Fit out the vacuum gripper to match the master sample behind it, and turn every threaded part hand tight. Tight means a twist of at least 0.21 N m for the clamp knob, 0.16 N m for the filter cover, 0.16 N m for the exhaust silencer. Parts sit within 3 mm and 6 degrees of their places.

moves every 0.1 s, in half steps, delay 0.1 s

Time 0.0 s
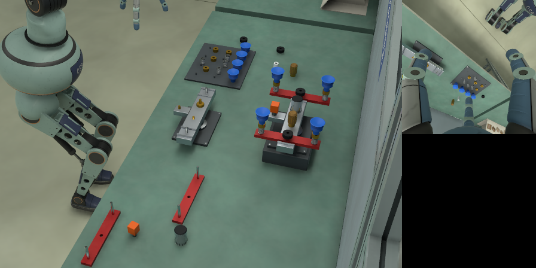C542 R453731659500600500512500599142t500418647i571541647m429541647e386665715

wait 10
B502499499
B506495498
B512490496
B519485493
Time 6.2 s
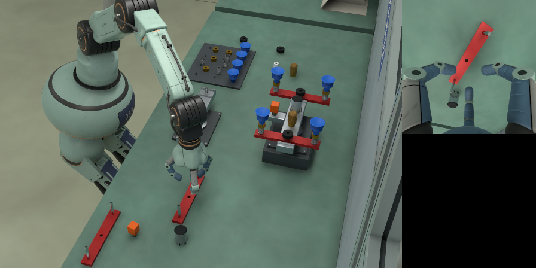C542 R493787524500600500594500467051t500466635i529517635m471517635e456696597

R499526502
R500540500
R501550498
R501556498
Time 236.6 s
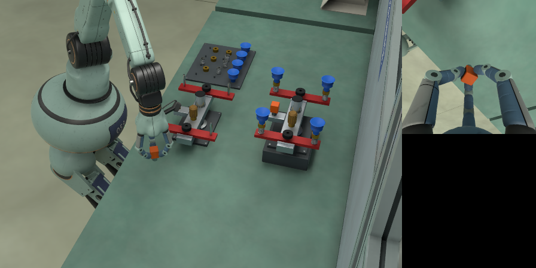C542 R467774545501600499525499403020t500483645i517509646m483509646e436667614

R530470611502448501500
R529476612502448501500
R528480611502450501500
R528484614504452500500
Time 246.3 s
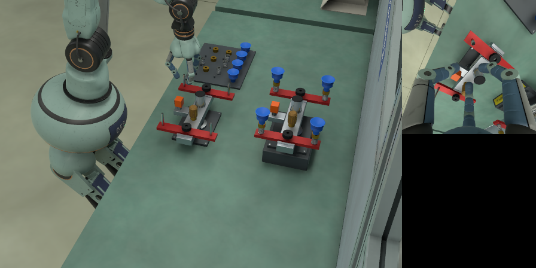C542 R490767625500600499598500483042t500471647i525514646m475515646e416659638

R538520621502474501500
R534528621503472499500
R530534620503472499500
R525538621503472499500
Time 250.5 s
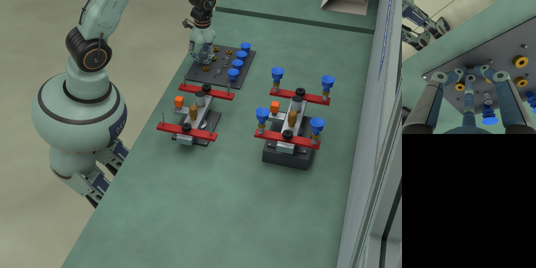C542 R502799692500600500597500525013t500488648i514509647m487508647e455672656

R499490497t500513492i484490490m516491489
R497480489t500512493i485491491m515491490
R492470476
R486458454500502500500
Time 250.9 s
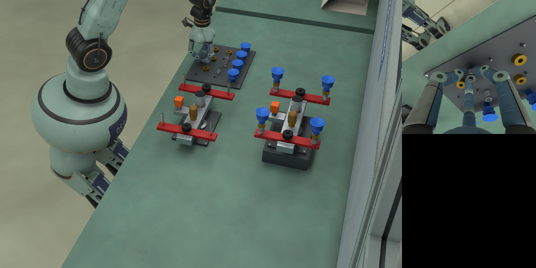C542 R501796690500600500597500525011t500489646i514508646m488507646e452670653

R481450436
R478448425
R475450422
R477452423497502501500
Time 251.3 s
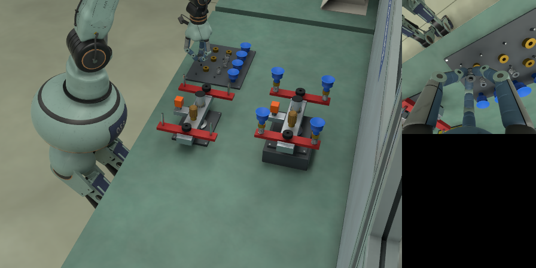C542 R497785676500600501597500524011t500489646i514508646m488507646e439664643

R478452421
R477454418
R476456417499502502500
R476460417
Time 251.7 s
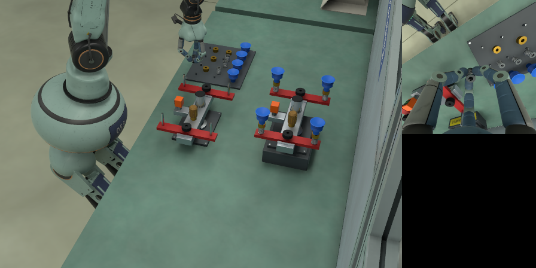C542 R492775658500600501597500523011t500489646i514508646m488507646e423660636

R477464418497502501500
R479470424
R482478432
R487492452
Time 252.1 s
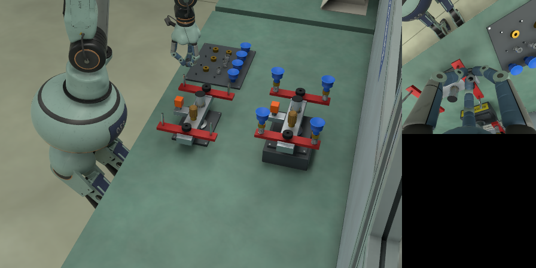C542 R488768643500600501597500522011t500489646i514508646m488507646e414659636

R492504473
R498508487
R500508496i484492491m515492491
hold
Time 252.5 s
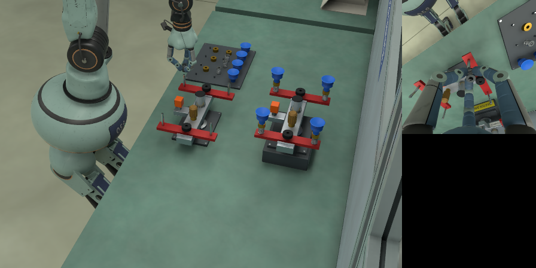C542 R486768635500600500598500522011t500489646i514508646m488507646e412659637

R500502500
hold
hold
hold
R498504499
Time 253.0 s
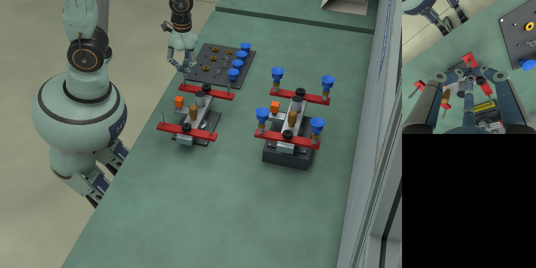C542 R486768635500600500597500522011t500489646i513508646m487507646e413659637

R495508497
R496510498
R500510500
R500510500
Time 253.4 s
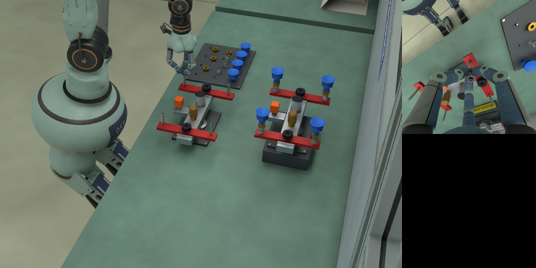C542 R486770635500600500598500522011t500489646i513508646m487507646e414659637

R500510500
hold
R500504500
hold
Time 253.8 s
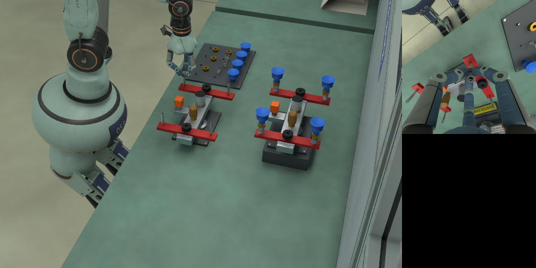C542 R486772635500600500598500522011t500489646i513508646m487507646e415659637

Rt500511494m516493491
hold
hold
R500510500
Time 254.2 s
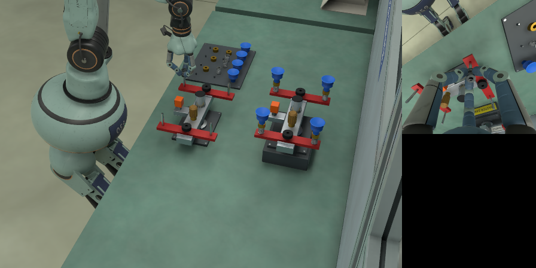C542 R486772635500600500598500522011t500489646i513508646m488508646e415659637

R500520500
R500524500
R501526498
R500528500
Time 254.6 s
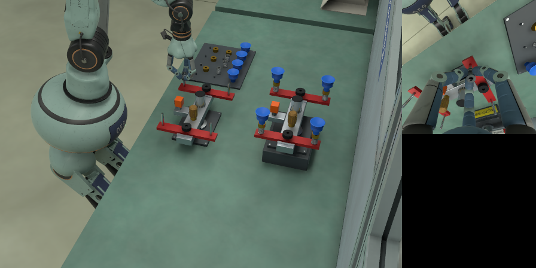C542 R485777635500600500598500522011t500489646i514508646m488508646e418659637

R500528500
R500524500
R500518500
R500510500
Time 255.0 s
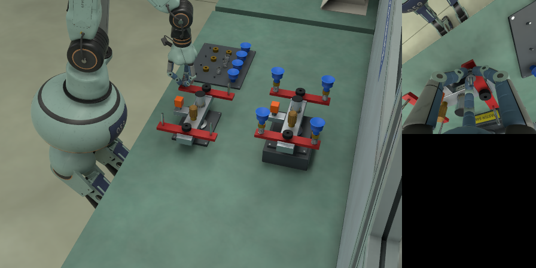C542 R486782635500600500598500522011t500489646i514508646m488508646e422660637

R500506500
Rt500510495i483492490
hold
hold
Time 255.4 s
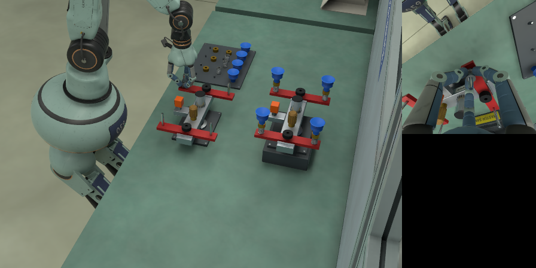C542 R485783635500600500598500522011t500489646i513508646m488508646e423660637

R500500500t500505498i491496496m508496496
R500496500t500501500i500500501m501500500
R500490500t500498500i502501500m498501500
R500480500t500496500i504502500m497502500
